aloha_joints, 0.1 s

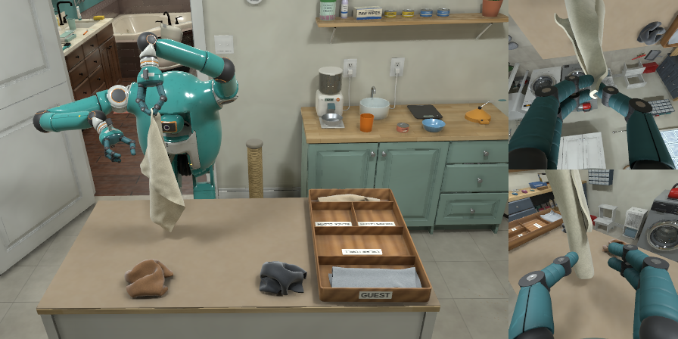R joints 53 77 -30 139 43 -43 141, 482 -118 1110, 74 60 -31, 63 -78 0, 41, tips 0 -29 146, 12 28 147, -12 28 147. L joints 132 37 -65 67 -97 103 138, 563 26 1307, 54 4 -84, 13 98 14, 0, tips 0 8 144, 12 -7 144, -12 -7 145. Torso joints 465. Base. Camera 2011 377 1878, -87 -1 -48, 0 100 -3
[2.295, 0.647, -1.138, 1.172, -1.690, 1.792, 2.400, 0.00, 0.000, 0.008, 0.144, 0.012, -0.007, 0.144, -0.012, -0.007, 0.145, 0.919, 1.349, -0.523, 2.432, 0.743, -0.747, 2.463, 0.32, 0.000, -0.029, 0.146, 0.012, 0.028, 0.147, -0.012, 0.028, 0.147, 0.465, 0.000, 0.000, 0.000]

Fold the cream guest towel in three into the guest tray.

[2.295, 0.647, -1.138, 1.172, -1.690, 1.792, 2.401, 0.00, 0.000, -0.010, 0.133, 0.012, 0.006, 0.139, -0.012, 0.006, 0.138, 0.919, 1.349, -0.524, 2.432, 0.743, -0.747, 2.463, 0.32, 0.000, -0.029, 0.146, 0.012, 0.028, 0.147, -0.012, 0.028, 0.147, 0.465, 0.000, 0.000, 0.000]
